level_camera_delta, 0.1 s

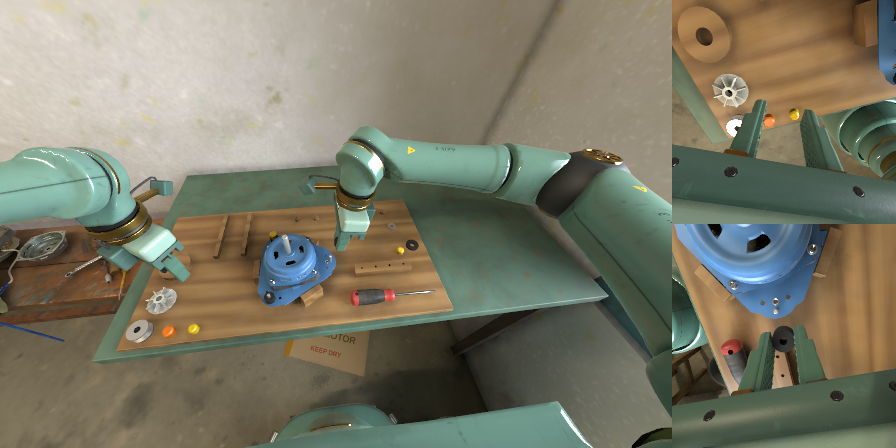R 10 400 300, -17 98 -3, -11 1 99, 21. L -308 376 212, 0 100 0, 92 0 -39, 36. Base. Camera 522, 0 75 66, 100 0 0

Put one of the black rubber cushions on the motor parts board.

R541509522500500500479 L500500500 B500500500
